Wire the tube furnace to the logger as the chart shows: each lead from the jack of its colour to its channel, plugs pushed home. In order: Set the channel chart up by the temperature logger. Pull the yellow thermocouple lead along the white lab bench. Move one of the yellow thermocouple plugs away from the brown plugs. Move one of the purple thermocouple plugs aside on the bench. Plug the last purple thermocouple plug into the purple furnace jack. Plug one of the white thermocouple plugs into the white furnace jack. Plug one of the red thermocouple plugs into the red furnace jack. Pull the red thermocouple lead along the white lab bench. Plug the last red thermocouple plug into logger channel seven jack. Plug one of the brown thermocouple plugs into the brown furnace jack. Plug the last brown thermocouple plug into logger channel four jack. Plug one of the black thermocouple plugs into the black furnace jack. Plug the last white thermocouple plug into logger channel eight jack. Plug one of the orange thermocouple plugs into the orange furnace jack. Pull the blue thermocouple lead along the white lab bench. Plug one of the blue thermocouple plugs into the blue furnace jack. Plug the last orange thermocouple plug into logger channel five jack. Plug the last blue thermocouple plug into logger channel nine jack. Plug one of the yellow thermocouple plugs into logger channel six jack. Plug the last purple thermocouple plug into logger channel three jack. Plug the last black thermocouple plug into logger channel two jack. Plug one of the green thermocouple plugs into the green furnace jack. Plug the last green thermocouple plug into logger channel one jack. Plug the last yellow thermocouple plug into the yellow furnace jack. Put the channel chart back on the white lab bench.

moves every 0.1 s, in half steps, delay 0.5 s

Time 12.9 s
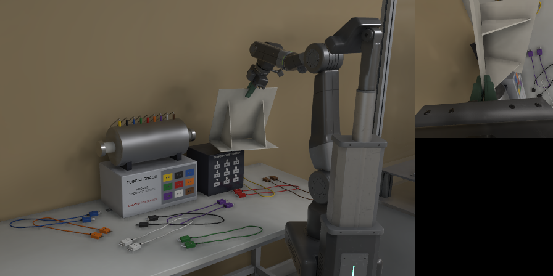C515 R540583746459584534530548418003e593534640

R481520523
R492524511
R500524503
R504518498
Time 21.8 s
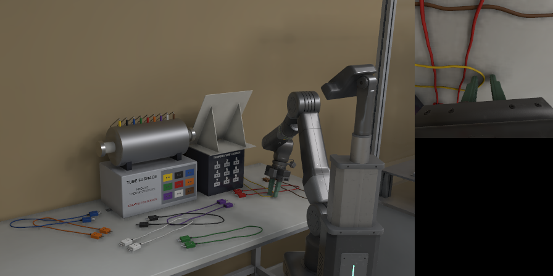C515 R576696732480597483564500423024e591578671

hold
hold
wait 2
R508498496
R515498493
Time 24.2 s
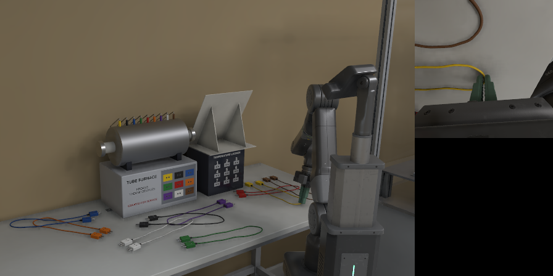C515 R606694707480596483564500423003e605569655

hold
hold
hold
R498500499500498500536
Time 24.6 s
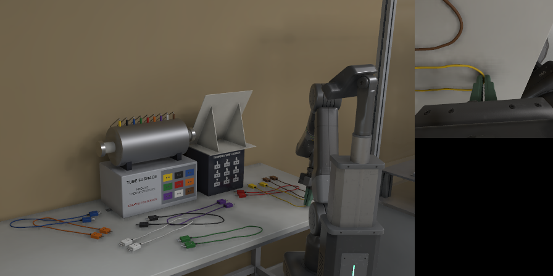C515 R609695703480597483564500423003e606568654

hold
hold
R501498498
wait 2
R500498500
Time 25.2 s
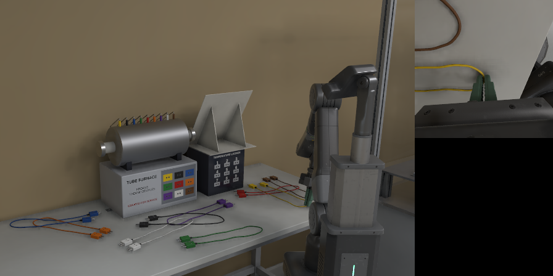C515 R609695703480596483565500424003e606568654

R500488500500502500500
R500472503500506500500
R497450515499514502500
R487434532498526503500
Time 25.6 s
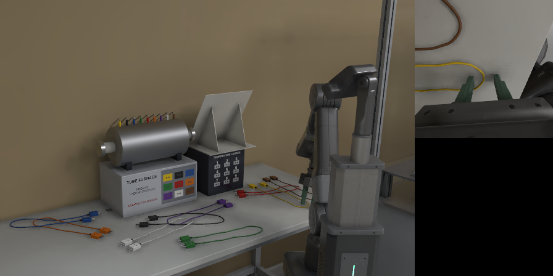C515 R609695703480596483565500424039e606568654

R472438563498546506500
R456454589496562509500
R447472597496570512500
R441484596498572513500
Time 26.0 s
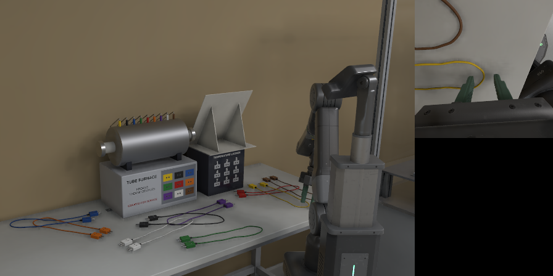C515 R609691704480596483562500422039e606567650

R435490594501572513500
R432498594501572513500
R434500595503572512500
R439502599506572512500
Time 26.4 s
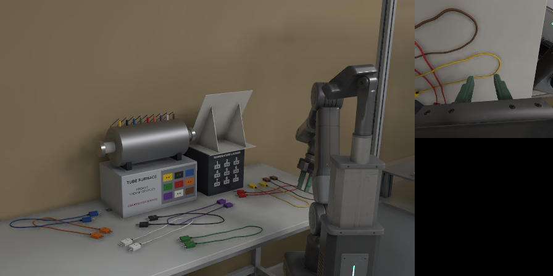C515 R602680719470595490530500405039e606568653

R443502592507568510500
R446508582507564510500
R456512564507554507500
R468516544506542505500
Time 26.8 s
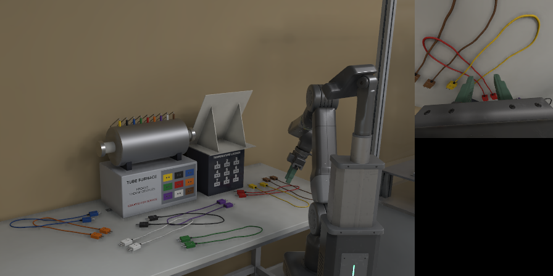C515 R589678739461592508478499403039e602571659

R481516526506528502500
R491514513504518501500
hold
R500500500502502501500
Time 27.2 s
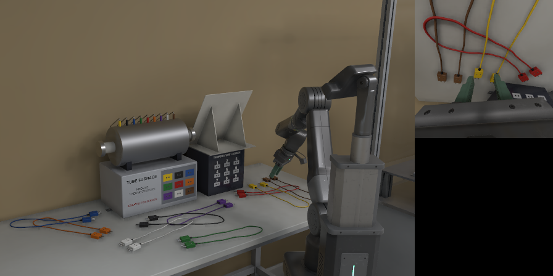C515 R576679758464588530435499424039e596574665

R501498498
hold
hold
R500506497
